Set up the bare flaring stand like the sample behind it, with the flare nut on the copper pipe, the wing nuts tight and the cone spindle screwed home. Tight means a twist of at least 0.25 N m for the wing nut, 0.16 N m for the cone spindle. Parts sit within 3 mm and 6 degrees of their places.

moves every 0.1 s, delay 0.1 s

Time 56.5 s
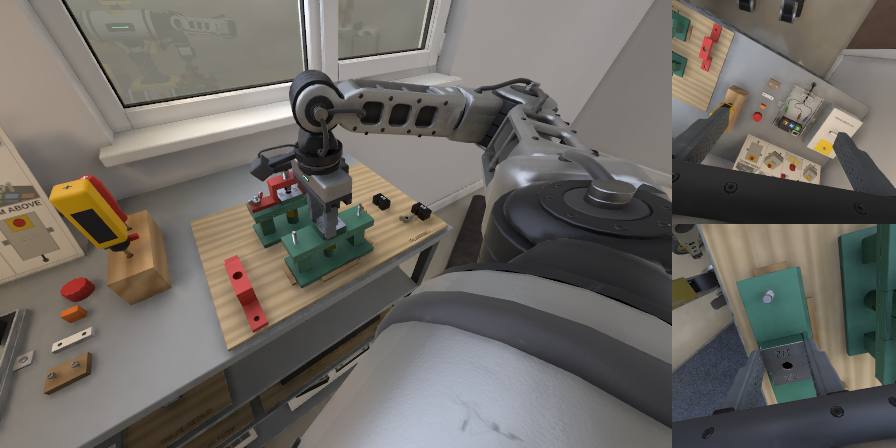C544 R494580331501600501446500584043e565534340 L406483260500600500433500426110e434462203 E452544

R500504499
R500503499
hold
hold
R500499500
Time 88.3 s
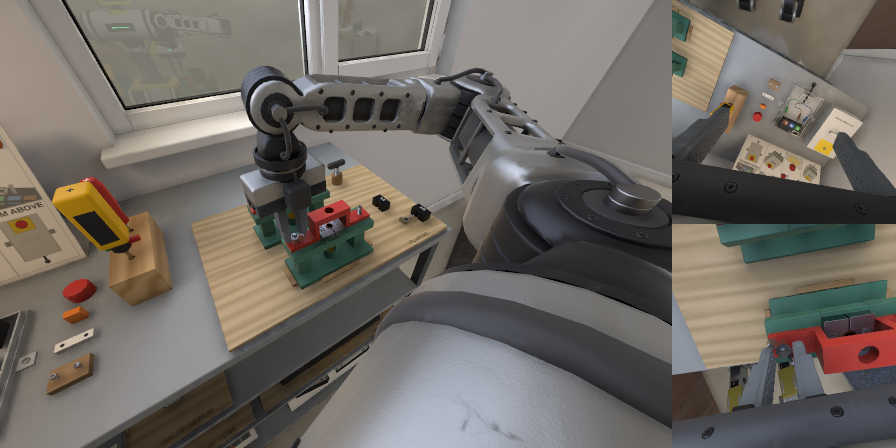C544 R482577323501600500591500541020e550532345 L406484260500600500433500426110e434462202 E452544

R500500500501559500500
R500500500500559500500
R500500500500549500500
R500500500500526500500
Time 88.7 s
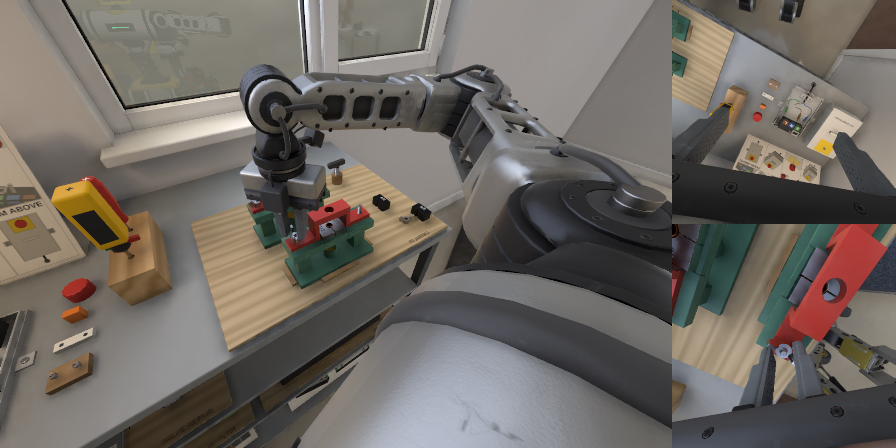C544 R482576323500600500593500464020e550531345 L406484260500600500433500426110e434462203 E452544

R500500500500508500500
hold
hold
R500496500500475500500
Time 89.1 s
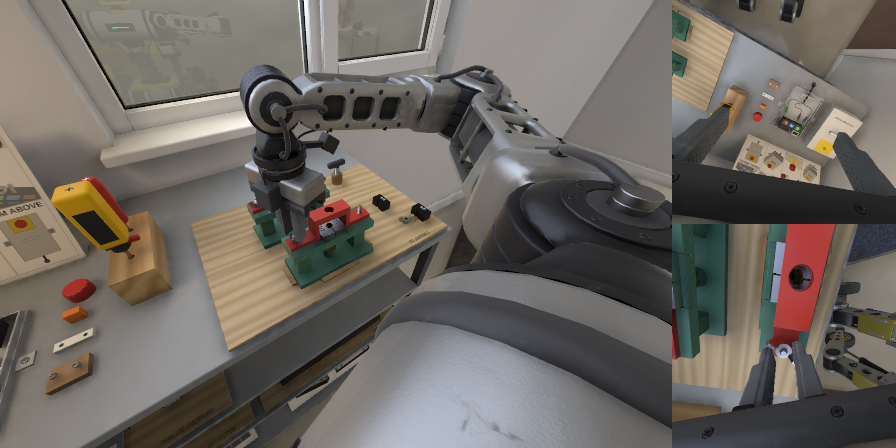C544 R482576323500600500582500443020e550531345 L406484260500600500433500426110e434462203 E452544

R500492500500450500500e498496500
R500493500500442500500
R500496500500442500500
R500498500500441500500
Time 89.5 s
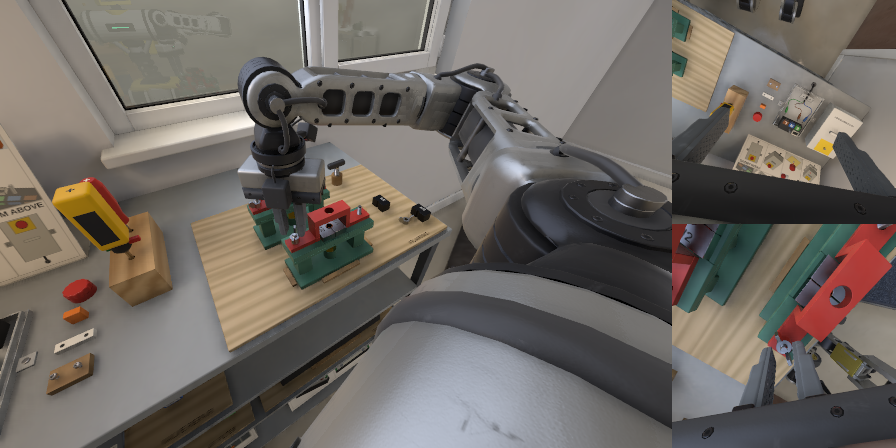C544 R482574323500600500600500510019e550531345 L406485260500600500433500426110e434462202 E452544

R500499500500441500500
R500500500500442500500e500499500
R500500499500442500500
R500500500500441500500
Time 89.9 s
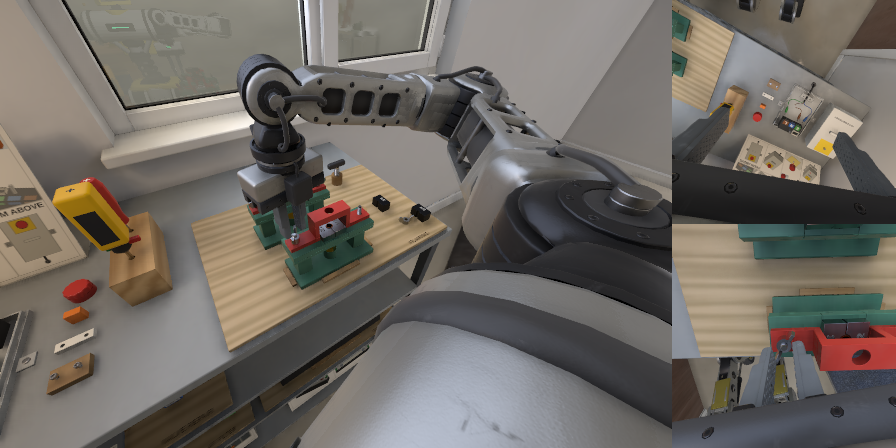C544 R482574323500600500564500577019e549531345 L406485260500600500433500426110e434462202 E452544

R500500500499441500500
R500500500499442500500
R500500500500442500500
R500500500500442500500e500498501
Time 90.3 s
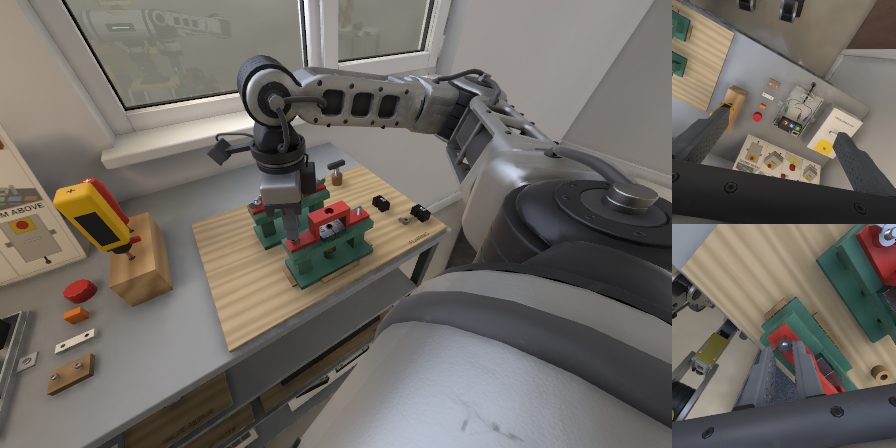C544 R482574323500600500469500595019e549533345 L406485260500600500433500426110e434462202 E452544

R500501500500441500500
R500502501500441500500
R500504501500450500500
R500507500500491500500
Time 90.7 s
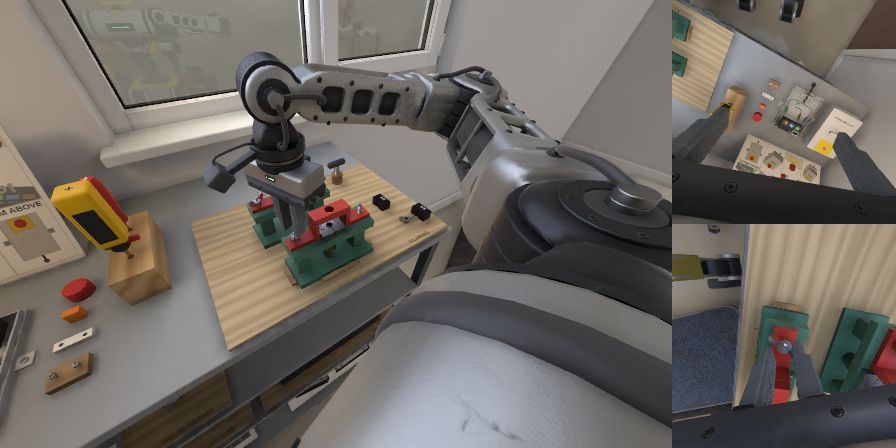C544 R482574323500600500407500536019e549532345 L406484260500600500433500426110e434462203 E452544

R500507501500535500500
R500504500500555500500
R500501500500559500500e501497500
R500501499500559500500
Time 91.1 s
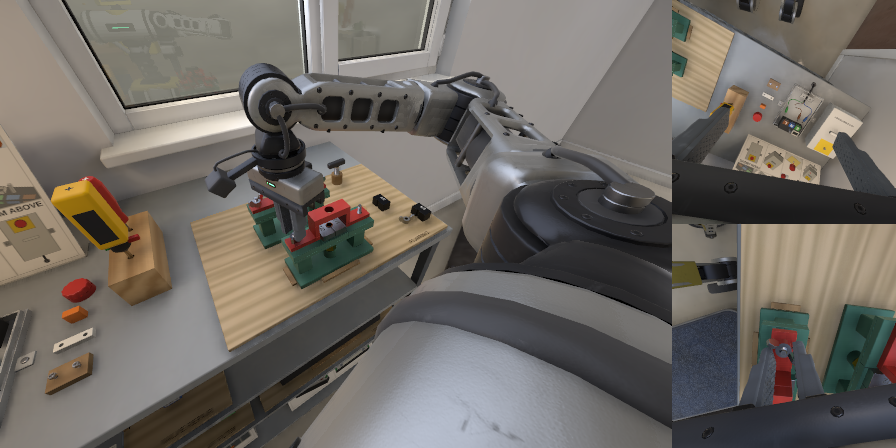C544 R482576323501600500427500569020e549533345 L406484260500600500433500426110e434462203 E452544

R500500500500559500500
R500500500500558500500
R500500500501558500500
R500500500501559500500e500497500
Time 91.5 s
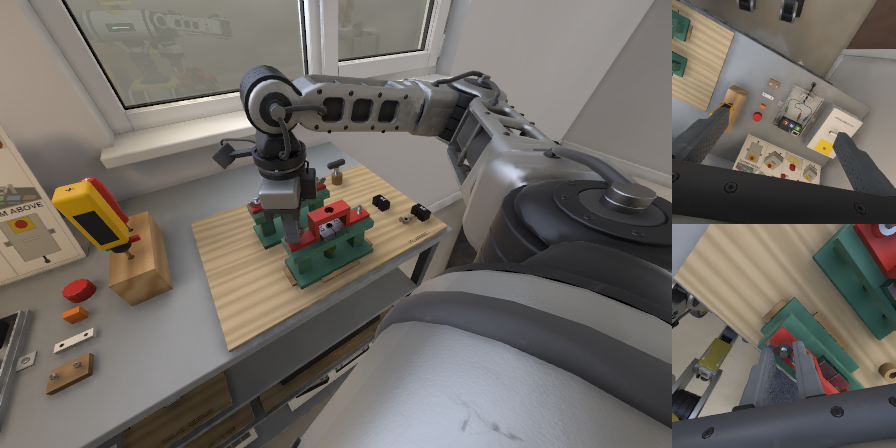C544 R482577323500600500519500598020e550533345 L406484260500600500433500426110e434462202 E452544

R500500500500559500500
R500500500500559500500
R500500500500559500500
R500500499500558500500
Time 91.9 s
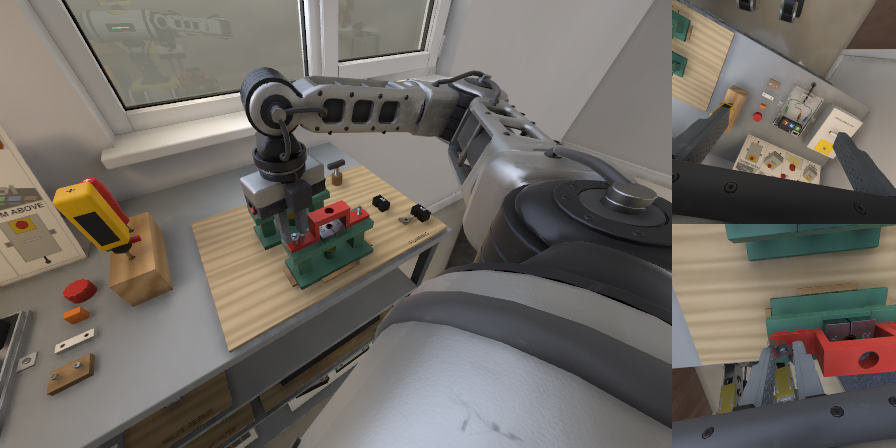C544 R482577323500600500583500556020e550533345 L406485260500600500433500426110e434462202 E452544

R500500499500558500500e499496500
R500500499500559499500
R500499500500551499500
R500496500500509500500
